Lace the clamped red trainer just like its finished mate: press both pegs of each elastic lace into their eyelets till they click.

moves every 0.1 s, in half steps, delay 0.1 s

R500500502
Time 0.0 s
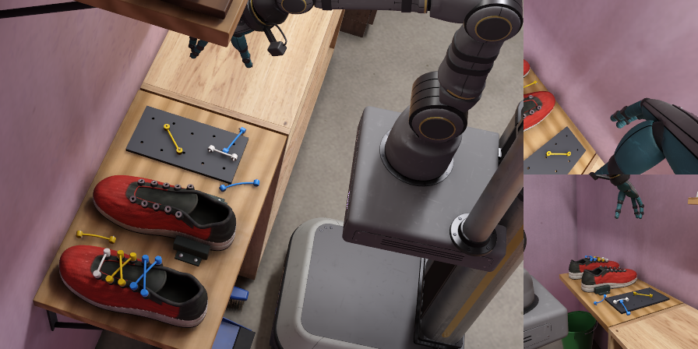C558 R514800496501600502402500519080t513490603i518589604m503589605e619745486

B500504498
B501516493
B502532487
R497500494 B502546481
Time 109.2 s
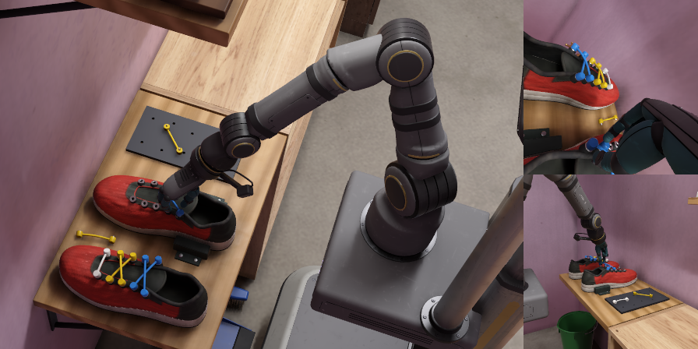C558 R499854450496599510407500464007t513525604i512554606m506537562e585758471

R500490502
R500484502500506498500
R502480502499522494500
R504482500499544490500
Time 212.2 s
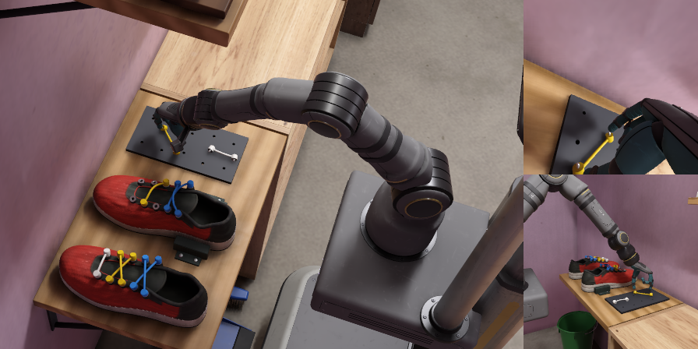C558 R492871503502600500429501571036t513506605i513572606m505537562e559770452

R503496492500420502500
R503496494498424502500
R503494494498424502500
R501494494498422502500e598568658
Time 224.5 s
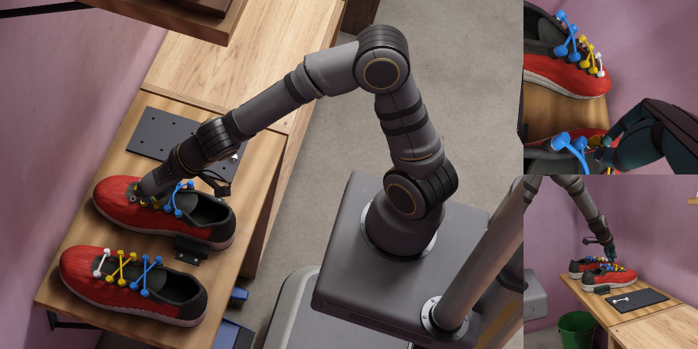C558 R488857455491597522407500462001t513529605i513549605m505536561e576761469

Ri500503500
R498498502t500499500
R498494502i500499500
R500488502
R502482500500510498500t500501500
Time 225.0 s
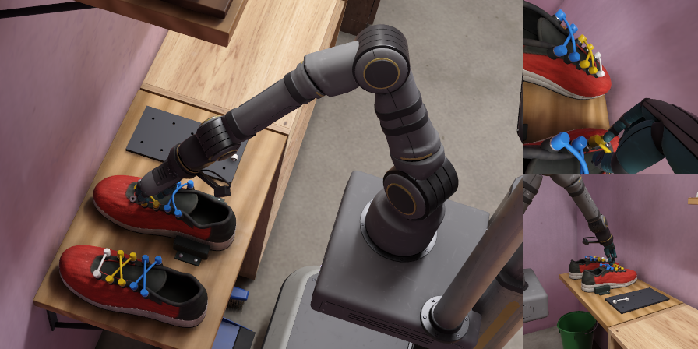C558 R488856455491597522407500462008t513525604i513554605m505537562e577761470

R502480500496528496500
R504482502493554489500
R504484502487580487500e494486437
R506488505485598485500
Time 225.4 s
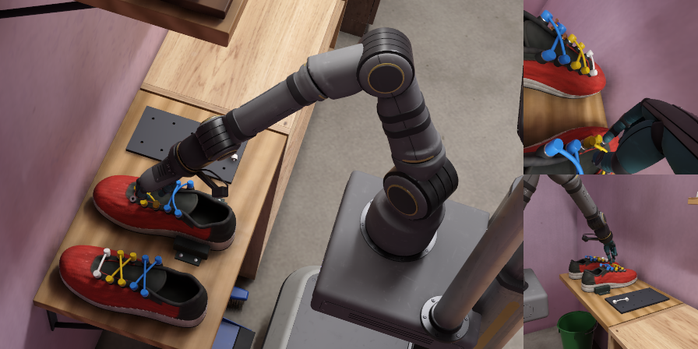C558 R488854455496598522403502475007t513526604i513553605m505537562e577759465

R507492507481608486500
R509494509479610488500
R511496509477610490500
R513498509478602494500
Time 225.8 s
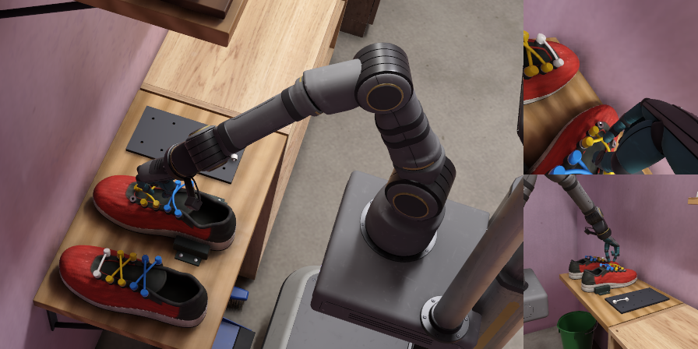C558 R489852456514599508406511532006t513526604i513553605m505537562e575758457

R511498507480590496500
R509500507486566499500
hold
hold
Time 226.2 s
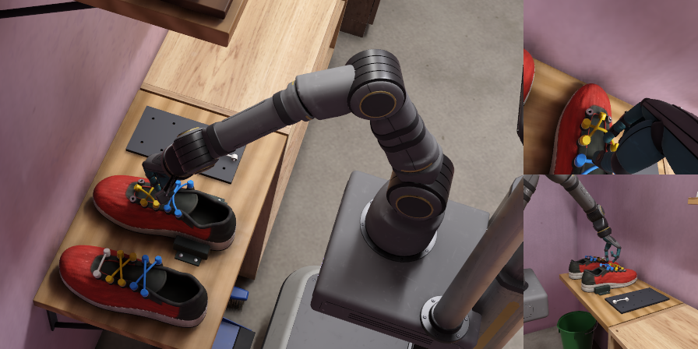C558 R491852458515598487436520574006t513526604i513553605m505537562e572760455

hold
R500498500500500500500
hold
R500498498500500502500
R498498482504500504500
R495500465509500509500
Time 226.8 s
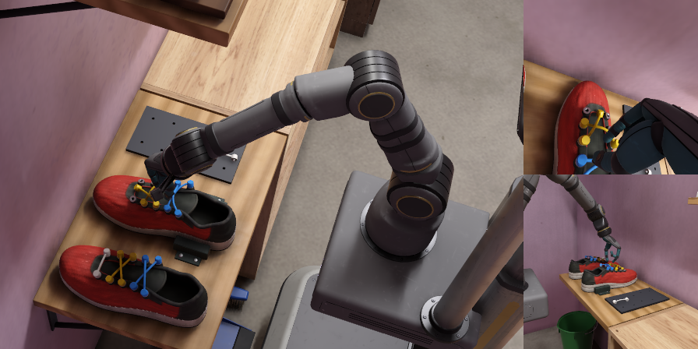C558 R491852458514598485441520578006t513526604i513553605m505537562e572760455

R496504459509500509500
R497510470509500507500
R499514486506500505500
R498514496506500505500
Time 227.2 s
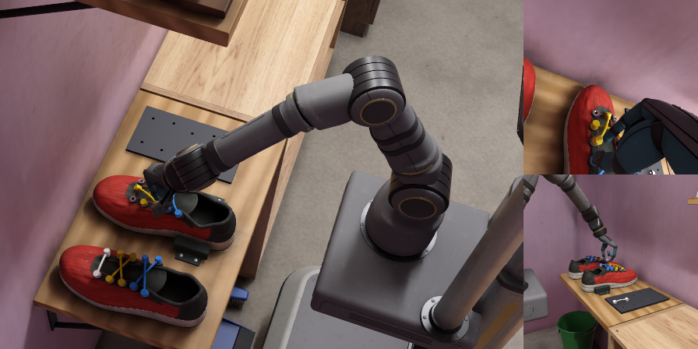C558 R490852452510599490440514579006t513526604i513553605m505537562e572760452

R496514500507500507500
R494512499507500507500
R496510502
R498506504504500502500
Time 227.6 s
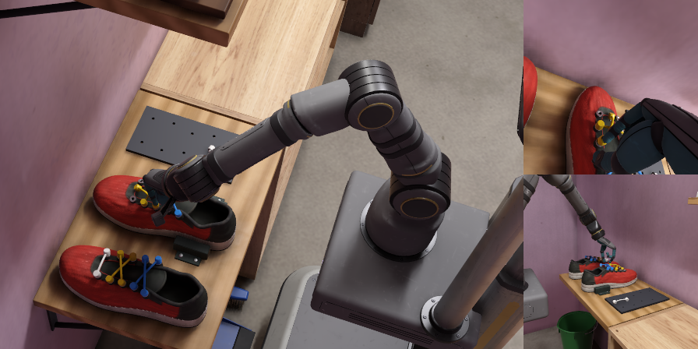C558 R490854451507600494440509579006t513526604i513552605m505537562e570760450

R498500504i499503501
R498494500i499505502
R498492500
R498496500i499505502
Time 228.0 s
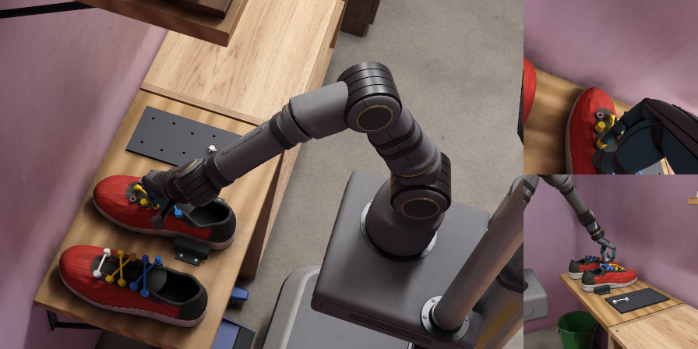C558 R489855451506600496439507579005t513526604i513551605m505537562e570761450

R500502502
R502508502i500500499
R504512504i500499499
R502514504
